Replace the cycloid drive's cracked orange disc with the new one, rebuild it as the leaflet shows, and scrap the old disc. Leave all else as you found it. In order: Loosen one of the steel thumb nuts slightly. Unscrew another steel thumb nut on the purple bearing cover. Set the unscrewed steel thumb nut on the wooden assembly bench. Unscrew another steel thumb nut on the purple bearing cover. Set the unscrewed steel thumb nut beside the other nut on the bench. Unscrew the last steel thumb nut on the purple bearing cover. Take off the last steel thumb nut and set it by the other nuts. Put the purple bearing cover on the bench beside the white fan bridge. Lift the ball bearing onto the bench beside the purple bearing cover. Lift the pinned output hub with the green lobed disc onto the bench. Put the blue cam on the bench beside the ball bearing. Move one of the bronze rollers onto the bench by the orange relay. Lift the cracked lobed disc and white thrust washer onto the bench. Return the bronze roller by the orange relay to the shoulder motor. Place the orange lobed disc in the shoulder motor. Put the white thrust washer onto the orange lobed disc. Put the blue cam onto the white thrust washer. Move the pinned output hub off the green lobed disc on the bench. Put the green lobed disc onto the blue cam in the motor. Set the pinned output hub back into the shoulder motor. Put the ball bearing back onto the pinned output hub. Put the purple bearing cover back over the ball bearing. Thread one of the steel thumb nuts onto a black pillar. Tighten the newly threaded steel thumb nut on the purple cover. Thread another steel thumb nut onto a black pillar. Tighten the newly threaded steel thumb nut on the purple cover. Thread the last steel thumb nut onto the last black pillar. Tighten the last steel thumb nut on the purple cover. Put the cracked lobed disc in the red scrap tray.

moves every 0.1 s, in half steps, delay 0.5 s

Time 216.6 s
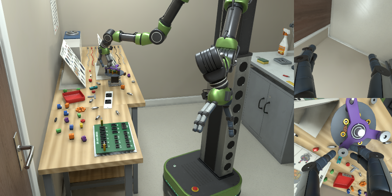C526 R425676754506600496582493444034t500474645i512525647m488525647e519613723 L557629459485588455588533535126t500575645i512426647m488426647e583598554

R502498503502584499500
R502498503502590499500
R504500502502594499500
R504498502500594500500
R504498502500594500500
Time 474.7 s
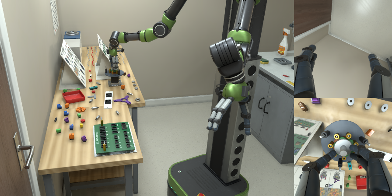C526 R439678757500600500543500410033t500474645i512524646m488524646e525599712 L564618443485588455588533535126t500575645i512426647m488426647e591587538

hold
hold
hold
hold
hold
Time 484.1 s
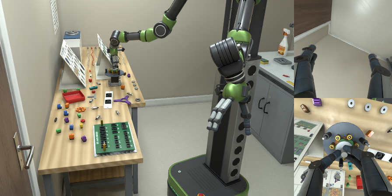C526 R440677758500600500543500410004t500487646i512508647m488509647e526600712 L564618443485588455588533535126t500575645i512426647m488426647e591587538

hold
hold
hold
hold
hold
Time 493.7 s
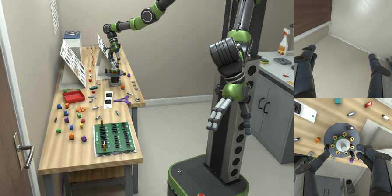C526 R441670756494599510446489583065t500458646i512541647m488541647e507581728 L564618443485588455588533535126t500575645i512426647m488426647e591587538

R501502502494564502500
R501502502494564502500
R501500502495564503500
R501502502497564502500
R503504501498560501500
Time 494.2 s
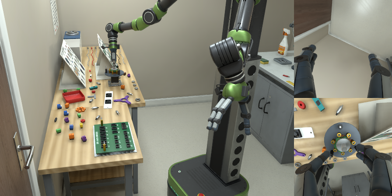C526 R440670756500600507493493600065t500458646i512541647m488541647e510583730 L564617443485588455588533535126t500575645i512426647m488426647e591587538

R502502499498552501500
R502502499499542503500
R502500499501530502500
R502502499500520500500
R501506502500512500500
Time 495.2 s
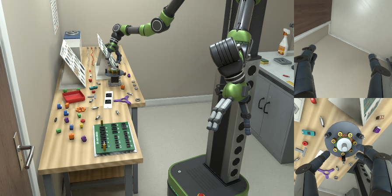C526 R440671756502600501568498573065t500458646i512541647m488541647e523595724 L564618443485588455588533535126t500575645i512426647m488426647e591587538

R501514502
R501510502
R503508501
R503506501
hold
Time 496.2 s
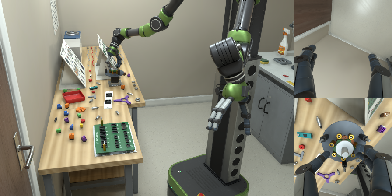C526 R440679756502600501570498571065t500458646i512541647m488541647e521593725 L564617443485588455588533535126t500575645i512426647m488426647e591587538

hold
Ri500507500
Ri500507500
Ri500507500
Ri500506500
Ri500505500
Ri500504500
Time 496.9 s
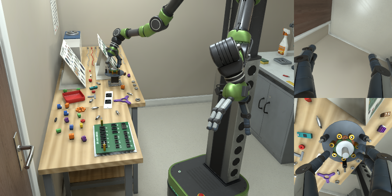C526 R440679756502600501570498571068t500458646i512546647m488541647e520593725 L564618443485588455588533535126t500575645i512426647m488426647e591587538

Ri500503500
Ri500503500
Ri500503500
Ri500503500
Ri500503500
hold
Ri500503500
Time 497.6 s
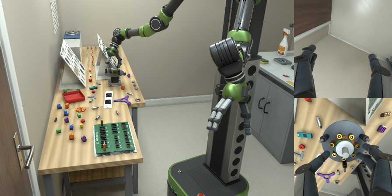C526 R440679756502600501570498571074t500458646i512557647m488541647e520593725 L564618443485588455588533535126t500575645i512426647m488426647e591587538

hold
Ri500502500
Ri500502500
Ri500503500
hold
Ri500503500
hold
Ri500503500
Ri500503500
R503500501
R503502501i500502499
R503506501
R502508499
R502510499i500501500
R500510500
R501512502
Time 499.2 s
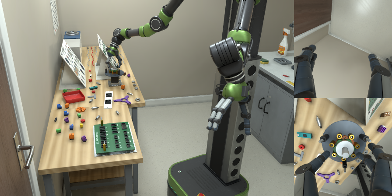C526 R440679756502600501570498571080t500458646i512569647m488541647e520593725 L564618443485588455588533535126t500575645i512426647m488426647e591587538

R501510502
R503510501
R503508501
R502508499
hold
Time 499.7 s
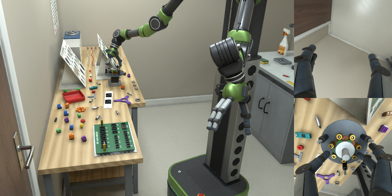C526 R440681755502600501570498571081t500458646i512571647m488541647e520592726 L564618443485588455588533535126t500575645i512426647m488426647e591587538

hold
R501498502
hold
hold
hold
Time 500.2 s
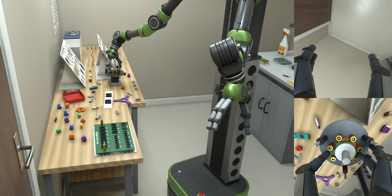C526 R440684755502600501570498571081t500458646i512571647m488541647e518591727 L564617443485588455588533535126t500575645i512426647m488426647e591587538

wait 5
Rt500508500m500494500
hold
Rt500508500m500494500
Rt500506500m500494500
hold
Rm500494500
Rm500493499
hold
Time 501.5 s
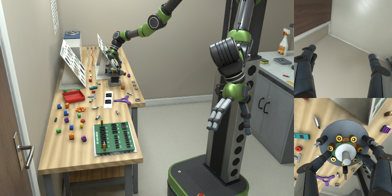C526 R439684756502600501570498571074t500464646i512571647m488538647e518591727 L564618443485588455588533535126t500575645i512426647m488426647e591587538

hold
hold
hold
hold
hold
hold
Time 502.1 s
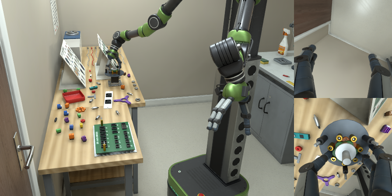C526 R440684755502600501570498571071t500466646i512571647m488537647e518591727 L564618443485588455588533535126t500575645i512426647m488426647e591587538

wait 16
R503498501
R503496501
R503494501
R504494499
R506494501
R506494501
hold
Rt500504499
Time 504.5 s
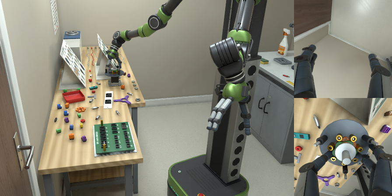C526 R440684755502600501570498571071t500466646i512571647m488536647e518591727 L564618443485588455588533535126t500575645i512426647m488426647e591587538

R503496501500500500500
hold
hold
Rt500504500
hold
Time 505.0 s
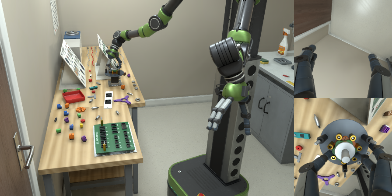C526 R440683755501600501570498572071t500465646i512571647m488535647e519592726 L564617443485588454588533535126t500575645i512426647m488426647e591587538

hold
hold
hold
hold
hold
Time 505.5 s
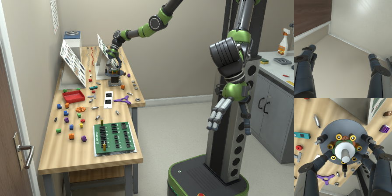C526 R440683755501600501570498572071t500465646i512571647m488535647e519592726 L564618443485588455588533535126t500575645i512426647m488426647e591587538

hold
hold
hold
hold
R503502501
R501504502
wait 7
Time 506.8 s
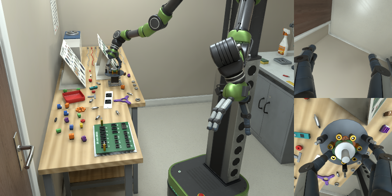C526 R440683755501600501570498572071t500465646i512571647m488536647e519591727 L564618443485588455588533535126t500575645i512426647m488426647e591587538

hold
hold
hold
hold
hold
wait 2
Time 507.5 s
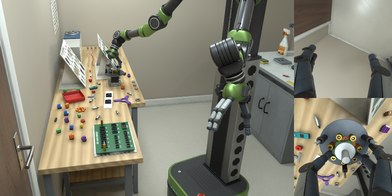C526 R440683755502600501570498572071t500465646i512571647m488536647e518591727 L564618443485588455588533535126t500575645i512426647m488426647e591587538

R503502501
R501506502
hold
Rm500495500
hold
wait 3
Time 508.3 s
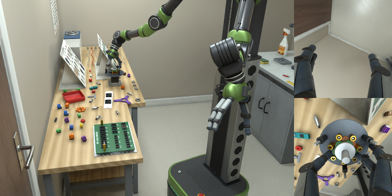C526 R440683755501600501570498572071t500465646i512571647m488536646e518591727 L564618443485588455588533535126t500575645i512426647m488426647e591587538

hold
hold
hold
hold
hold
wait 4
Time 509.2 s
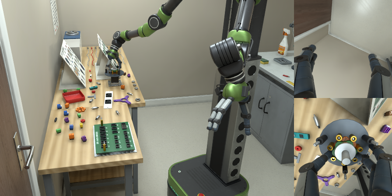C526 R440684755502600501570498572071t500465646i512571647m488536647e518591727 L564618443485588455588533535126t500575645i512426647m488426647e591587538

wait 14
Rt500494499m500504500
Rt500493500m500506500
Rm500507500
Rt500495500m500507500
Rm500503500
Rm500501500
Rm500499500
hold
hold
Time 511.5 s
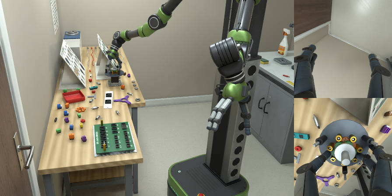C526 R440684756502600501570498572079t500459646i512571647m488541647e518591727 L564618443485588455588533535126t500575645i512426647m488426647e591587538

R503496501
R503492501
R503484501
R503478501
R503474501
R501472502
R499474503500508500500
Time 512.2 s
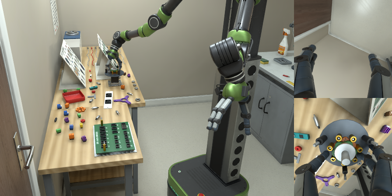C526 R440684756501600501570498572083t500457646i512571647m488543647e518591727 L564617443485588455588533535126t500575645i512426647m488426647e591587538

R499480503500518500500
R501488504500528500500
R501492504498536501500
R501496504499540503500
R501498504499542503500
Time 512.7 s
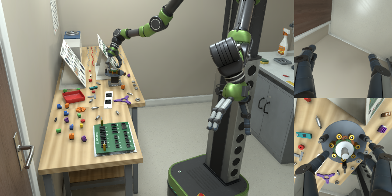C526 R440679756501600501570498571083t500457646i512571647m488543647e520593726 L564618443485588455588533535126t500575645i512426647m488426647e591587538

R501496504501542502500
R503498505500542500500
R502498503500542500500
R501502502500542500500
R501500502501540502500
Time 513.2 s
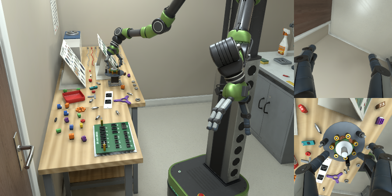C526 R439677757501600500585499552083t500457646i512571647m488543647e524596723 L564618443485588455588533535126t500575645i512426647m488426647e591587538

R501500502501538502500
R503502501501532502500t500499499
R503504501501524502500t500499500
R503508501500514500500
R503510501
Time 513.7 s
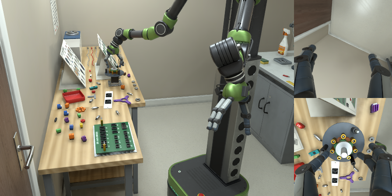C526 R439677757501600500598499522083t500457646i512571647m488543647e528599720 L564618443485588455588533535126t500575645i512426647m488426647e591587538

R502510499
R502508499
R501504502
hold
Rt500501500
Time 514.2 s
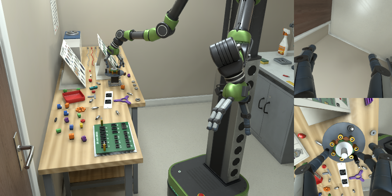C526 R439678757500600500600500502084t500456646i512571647m488543647e530601717 L564618443485588455588533535126t500575645i512426647m488426647e591587538

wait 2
Rt500502500i500495501m500513500
Ri500488503m500513499
Ri500488503m500512499
Ri500490502m500508500
Ri500493501m500506500
Ri500494500m500505500
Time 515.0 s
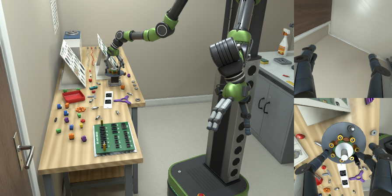C526 R439680757500600500600500502084t500456646i512571647m488543647e530601717 L564618443485588455588533535126t500575645i512426647m488426647e591587538

Ri500495500m500505500
Ri500496500
Ri500496499
Ri500496499
Ri500496499
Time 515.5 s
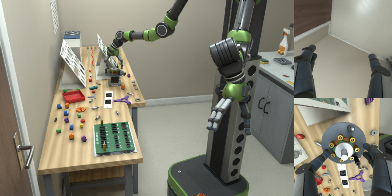C526 R439680757500600500600500502083t500458646i512557650m488559647e530601717 L564618443485588455588533535126t500575645i512426647m488426647e591587538

Ri500495499
Ri500495499
Ri500495499
Ri500496499
Ri500497499
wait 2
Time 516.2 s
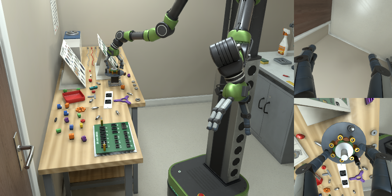C526 R439680757500600500600500502080t500458646i512546648m488564647e530601717 L564618443485588455588533535126t500575645i512426647m488426647e591587538

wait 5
R503500501
R503502501
R503504501
R503506501
R502506503
R502508503
R502506503
R503506501
R503504501
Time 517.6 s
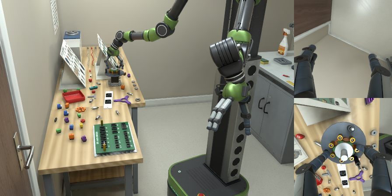C526 R439680757500600500600500502078t500458646i512541647m488564647e530601717 L564618443485588455588533535126t500575645i512426647m488426647e591587538

R501504502
hold
hold
hold
R503498501
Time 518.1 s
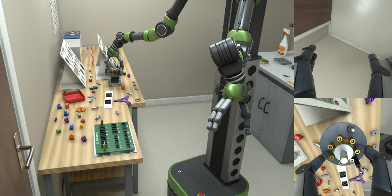C526 R440682757501600500600500502078t500458646i512541647m488564647e529600718 L564618443485588455588533535126t500575645i512426647m488426647e591587538

hold
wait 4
R501500502
R501502502
R500504500
R502504499
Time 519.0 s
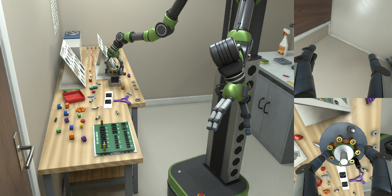C526 R440682758500600500600500502078t500458646i512541647m488564647e529600718 L564618443485588455588533535126t500575645i512426647m488426647e591587538

R502504499
R502504499
hold
Rt500500499
Rt500499499
Rt500498499
hold
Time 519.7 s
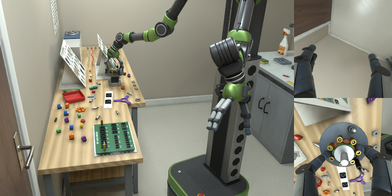C526 R439683757500600500600500502078t500458646i512541647m488564647e529600718 L564618443485588455588533535126t500575645i512426647m488426647e591587538

Rt500497501
hold
Rt500498502
Rt500499501
Rt500501501
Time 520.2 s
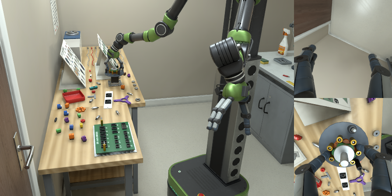C526 R439684757500600500600500502077t500458645i512541647m488564647e528600718 L564618443485588455588533535126t500575645i512426647m488426647e591587538

Rt500502500
Rt500502499
Rt500502497
Rt500501497
Rt500499497
Rt500496499
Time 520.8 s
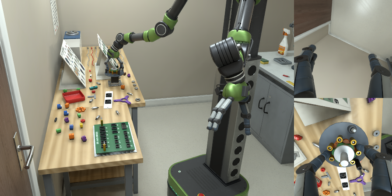C526 R439684757500600500600500502078t500457647i512541647m488564647e528600718 L564618443485588455588533535126t500575645i512426647m488426647e591587538

Rt500494501
Rt500496503
Rt500501503
Rt500503504
hold
Rt500503502
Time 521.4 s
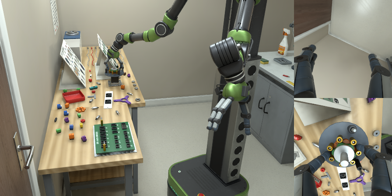C526 R439684757500600500600500502077t500458643i512541647m488564647e528600718 L564617443485588455588533535126t500575645i512426647m488426647e591587538

R501500502t500501499
Rt500497497
R502500503t500495496
Rt500495496
R501500502t500495496
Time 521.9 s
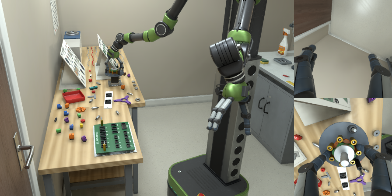C526 R439684757500600500600500502076t500459648i512541647m488564647e528600718 L564618443485588455588533535126t500575645i512426647m488426647e591587538

Rt500497498
Rt500499501
Rt500502504
Rt500499503i500489500
Rt500512502
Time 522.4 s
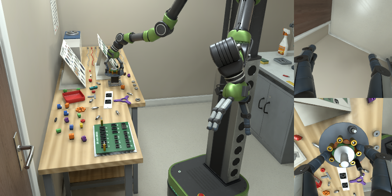C526 R439684758500600500600500502079t500456644i512541647m488564647e528600718 L564617443485588455588533535126t500575645i512426647m488426647e591587538

Rt500515500i500489500
Ri500490500
hold
Ri500489499
Rt500505499i500487498
